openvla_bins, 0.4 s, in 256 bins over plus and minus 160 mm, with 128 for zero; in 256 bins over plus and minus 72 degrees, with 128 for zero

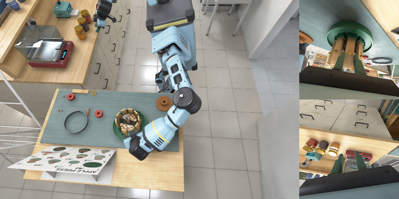R -375 -508 1185, -50 28 82, 21 96 -21, 34. L -98 188 951, -24 -20 95, -92 37 -15, 27. Base. Camera 1051, -4 -45 -89

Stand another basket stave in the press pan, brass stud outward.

128 128 128 128 128 128 78 128 130 131 128 128 128 0 128 128 128
